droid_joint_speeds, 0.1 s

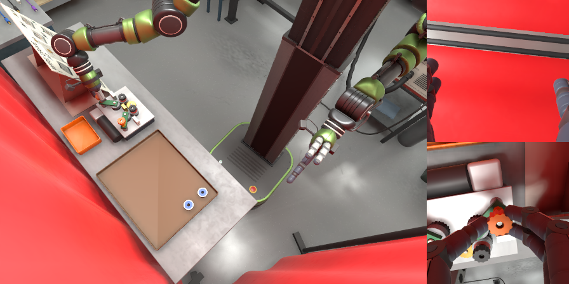R joints 40 33 49 30 -100 59, 523 -530 967, -2 -7 -100, -14 -99 7, 17, tips 0 -17 145, 12 16 147, -12 17 147. L joints -7 -55 140 -10 -32 13, 360 213 1216, 100 0 7, 7 0 -100, 126, tips 0 75 145, 12 -74 147, -12 -74 147. Torso joints 839. Base. Camera 720 166 1857, -36 -24 -90, -66 74 7

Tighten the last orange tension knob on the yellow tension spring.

[0.01, -0.09, 0.15, 0.10, 0.30, 0.61, 0.98, 0.000, 0.000, 0.000, 0.000, 0.000, 0.000, 0.000, 0.000, 0.000, 0.02, 0.00, 0.00, 0.03, 0.00, -0.03, 0.00, 0.000, 0.000, 0.000, 0.000, 0.000, 0.000, 0.000, 0.000, 0.000, 0.000, 0.000, 0.000, 0.00]
